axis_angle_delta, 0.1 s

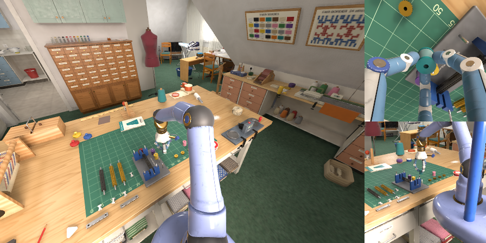R 568 -99 104, -1 0 -100, -22 98 0, 22, tips 0 -18 146, 17 10 146, -17 9 146. Camera 14 106 749, 68 -42 -60, -52 -85 0

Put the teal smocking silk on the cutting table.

position: 1.2 -3.4 -0.5; rotation: -0.56 -0.82 -0.14 0.2; gripper: 0.7; thumb: 0.0 1.0 -0.4; index: -1.2 -0.8 -0.6; middle: 1.3 -0.7 -0.6
